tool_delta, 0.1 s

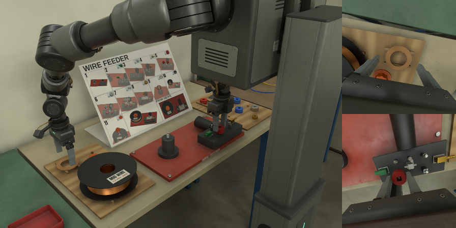R 189 640 1128, 0 100 0, 72 0 70, 39. L -399 673 980, 0 100 0, -66 0 75, 102. Base. Camera 731, -1 46 89, 100 1 0

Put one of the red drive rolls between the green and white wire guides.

R500499510500500500490 L500500500 B500500500
